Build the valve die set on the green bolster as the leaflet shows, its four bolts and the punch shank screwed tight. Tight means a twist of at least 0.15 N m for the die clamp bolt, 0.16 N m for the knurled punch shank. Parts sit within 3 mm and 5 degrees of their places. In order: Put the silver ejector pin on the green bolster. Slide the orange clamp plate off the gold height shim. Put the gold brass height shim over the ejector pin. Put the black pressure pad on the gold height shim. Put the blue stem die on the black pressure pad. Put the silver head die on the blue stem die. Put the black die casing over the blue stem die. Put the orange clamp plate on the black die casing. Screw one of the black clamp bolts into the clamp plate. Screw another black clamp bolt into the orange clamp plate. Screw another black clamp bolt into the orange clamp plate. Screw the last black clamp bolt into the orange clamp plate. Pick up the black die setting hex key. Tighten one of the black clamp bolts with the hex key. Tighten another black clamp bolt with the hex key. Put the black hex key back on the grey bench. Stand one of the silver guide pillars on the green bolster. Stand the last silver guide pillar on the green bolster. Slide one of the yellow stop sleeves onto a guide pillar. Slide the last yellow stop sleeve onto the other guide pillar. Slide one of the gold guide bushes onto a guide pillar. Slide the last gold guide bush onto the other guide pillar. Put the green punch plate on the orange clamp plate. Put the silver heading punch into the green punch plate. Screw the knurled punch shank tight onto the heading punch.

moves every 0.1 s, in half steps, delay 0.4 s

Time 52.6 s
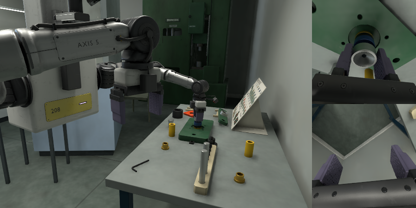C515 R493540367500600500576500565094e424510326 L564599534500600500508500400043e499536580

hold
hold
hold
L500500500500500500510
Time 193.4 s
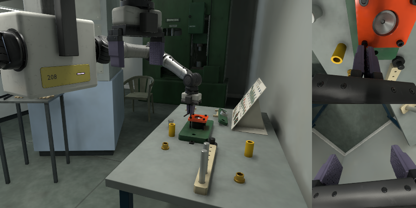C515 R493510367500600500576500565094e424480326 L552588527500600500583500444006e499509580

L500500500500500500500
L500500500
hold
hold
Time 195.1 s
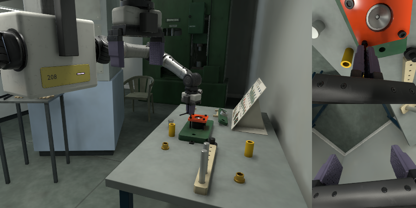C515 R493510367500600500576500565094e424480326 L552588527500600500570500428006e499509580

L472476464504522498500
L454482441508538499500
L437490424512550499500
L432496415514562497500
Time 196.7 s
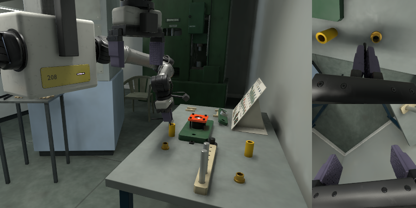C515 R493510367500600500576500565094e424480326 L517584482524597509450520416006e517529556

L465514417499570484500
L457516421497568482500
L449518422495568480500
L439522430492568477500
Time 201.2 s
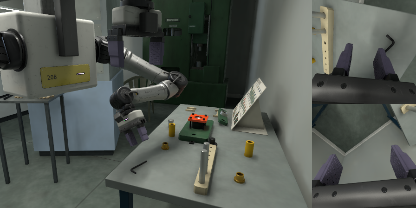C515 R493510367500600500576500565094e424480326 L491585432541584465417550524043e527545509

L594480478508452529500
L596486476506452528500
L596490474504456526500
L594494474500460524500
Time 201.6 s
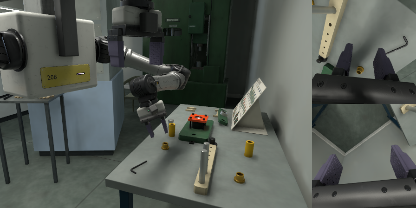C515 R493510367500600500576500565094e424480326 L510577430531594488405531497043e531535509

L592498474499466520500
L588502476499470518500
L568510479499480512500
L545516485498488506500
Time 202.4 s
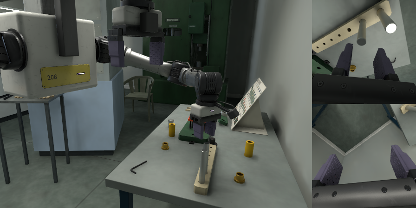C515 R493510367500600500576500565094e424480326 L548575419500600500415500448043e532531500

L500518500
L500536500
L498550500
L498554500
L500548500
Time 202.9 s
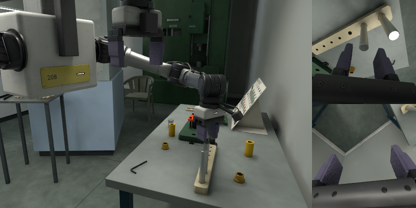C515 R493510367500600500576500565094e424480326 L548576419500600500415500447043e532532499

L500536500
L500518500
hold
hold
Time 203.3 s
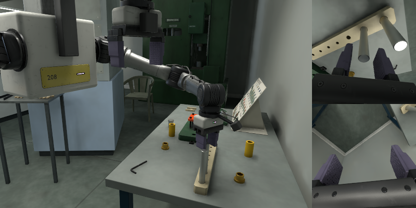C515 R493510367500600500576500565094e424480326 L548585419500600500415500447043e531536499

hold
L500500500500500500460
L500500500500500500460
L500500500500500500460
hold
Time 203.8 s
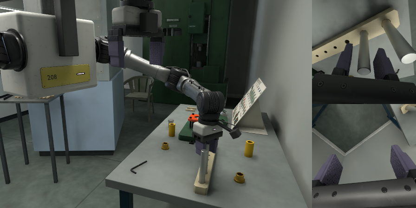C515 R493510367500600500576500565094e424480326 L548590419500600500415500447043e530538499

L500500500500500500467
hold
hold
hold
L500488500
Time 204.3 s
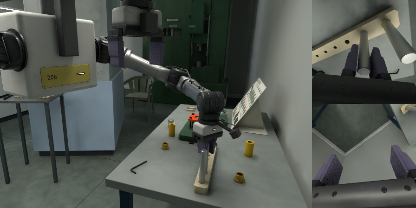C515 R493510367500600500576500565094e424480326 L548590419500600500415500447020e530538499

L500470500
L502446500
L502430502500498500500
L505420516500492500500
L507416539500488500500
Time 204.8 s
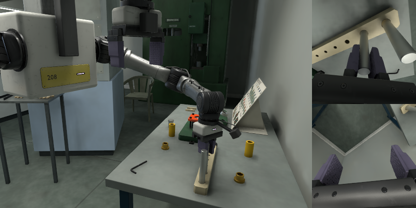C515 R493510367500600500576500565094e424480326 L548589419500600500415500447020e530537499

L514424565500484500500
L518442587500480500500
L519464604502478500500
L519484610502478500500
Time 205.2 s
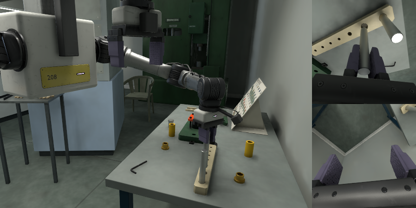C515 R493510367500600500576500565094e424480326 L549574422500600500417500444020e532531503

L519494612500476500500
L521498610500474500500
L523498610500474500500
L521498610500472500500
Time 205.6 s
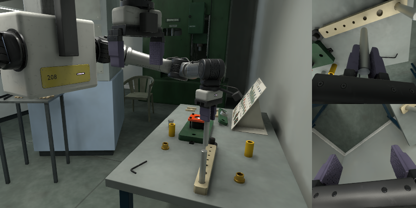C515 R493510367500600500576500565094e424480326 L552564441500600500426500433020e532526522

L521498612500472500500
L521498612502472500500
L521498610502470500500
L521498608500470500500
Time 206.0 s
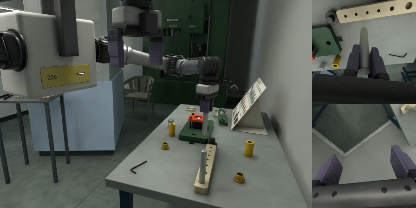C515 R493510367500600500576500565094e424480326 L557564464500600500440500420020e526524542

L521498610500470500500
L521496610500470500500
L521498610500472500500
L521498610500472500500
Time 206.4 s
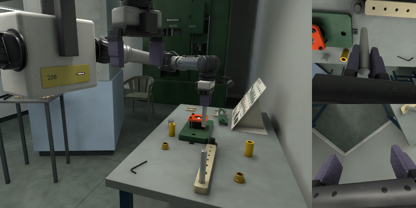C515 R493510367500600500576500565094e424480326 L561564487500600500459500409020e517519559

L519498610502472500500
L521496610502472500500
L521498610500474500500
L521498610500476500500
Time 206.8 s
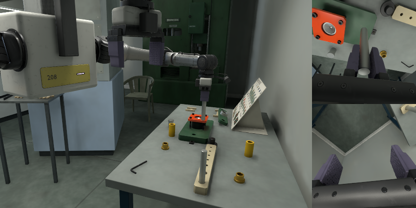C515 R493510367500600500576500565094e424480326 L565564511500600500479500402020e508513571

L521508610502478500500
L519520606502478498500
L516540593500480498500
L513562577500482500500
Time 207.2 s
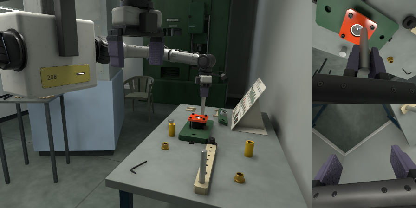C515 R493510367500600500576500565094e424480326 L569564531500600500497500400020e502509577

L509572551500486500500
L504564524502490500500
L501544508
hold
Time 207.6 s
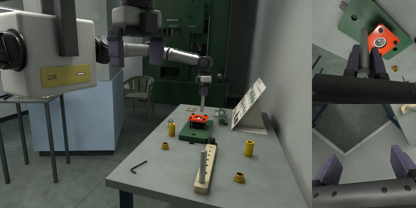C515 R493510367500600500576500565094e424480326 L573568553500600500513500401020e498506581

L502502500500500500500
hold
hold
hold
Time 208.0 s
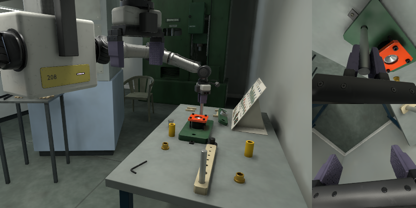C515 R493510367500600500576500565094e424480326 L574582561500600501520501402020e499509579

hold
L500500500498500500500
L500502500
L500506500
L500508500
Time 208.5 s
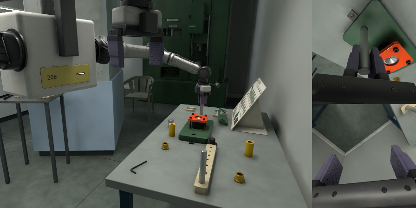C515 R493510367500600500576500565094e424480326 L575582561500600501521501402020e500509579

L500510500
L500508500
L500508500
L500510500
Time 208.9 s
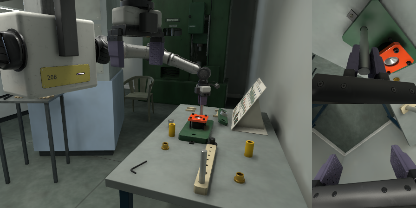C515 R493510367500600500576500565094e424480326 L574584560500600500521500402020e500510579

L500510500
L502508500
L502508500
L500508500
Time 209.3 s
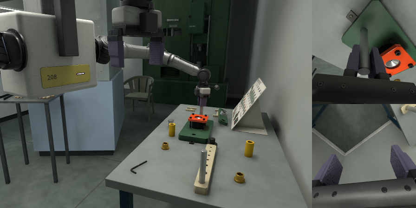C515 R493510367500600500576500565094e424480326 L574586560500600500521500402020e500511579

L500510500
L500508500
L500504500
hold
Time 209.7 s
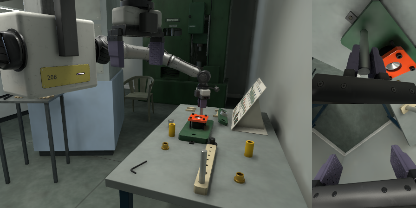C515 R493510367500600500576500565094e424480326 L574588561500600500521500402020e501511578

hold
L500500500500500500510
hold
hold
hold
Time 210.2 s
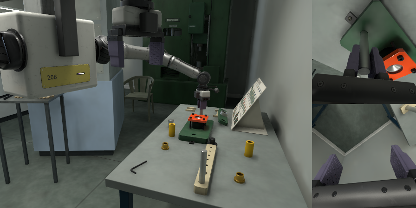C515 R493510367500600500576500565094e424480326 L574590560500600500521500402020e501512578

hold
hold
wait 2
L500474500500500500512
L500448500
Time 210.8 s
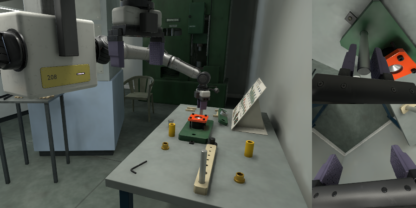C515 R493510367500600500576500565094e424480326 L574590560500600500521500402030e501512578

L500440498
L499448488
L493462459
L488474433
L484484409
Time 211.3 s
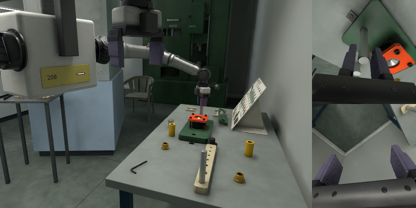C515 R493510367500600500576500565094e424480326 L574582560500600500521500402036e499509579

L483488395
L479492390
L479494390e528516478
L479496388e532518470
